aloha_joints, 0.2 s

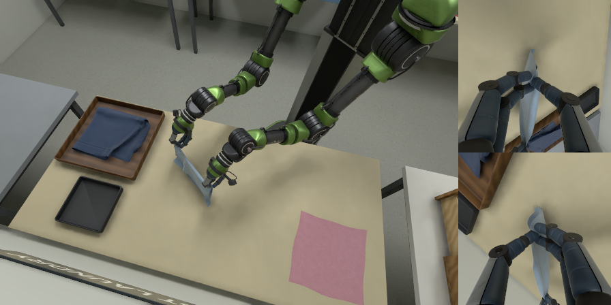R joints -12 24 88 -14 -54 -164, 734 -115 132, 34 1 -94, -94 4 -34, 0, tips 0 -2 144, 12 8 147, -12 6 146. L joints -12 24 89 -16 -54 -161, 731 113 131, 34 0 -94, 94 6 34, 0, tips 0 4 145, 12 -13 143, -12 -6 147. Torso joints 607. Base. Camera 889 399 1016, -30 -36 -88, -80 60 3
[-0.217, 0.416, 1.549, -0.277, -0.947, -2.816, 0.00, 0.000, 0.004, 0.145, 0.012, -0.013, 0.143, -0.012, -0.006, 0.147, -0.206, 0.423, 1.541, -0.245, -0.941, -2.855, 0.00, 0.000, -0.002, 0.144, 0.012, 0.008, 0.147, -0.012, 0.006, 0.146, 0.607, 0.000, 0.000, 0.000]

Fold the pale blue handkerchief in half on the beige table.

[-0.230, 0.324, 1.624, -0.316, -0.881, -2.781, 0.00, 0.000, -0.023, 0.127, 0.012, -0.001, 0.139, -0.012, 0.018, 0.134, -0.217, 0.330, 1.616, -0.276, -0.874, -2.824, 0.00, 0.000, 0.022, 0.128, 0.012, -0.015, 0.134, -0.012, -0.015, 0.134, 0.607, 0.000, 0.000, 0.000]
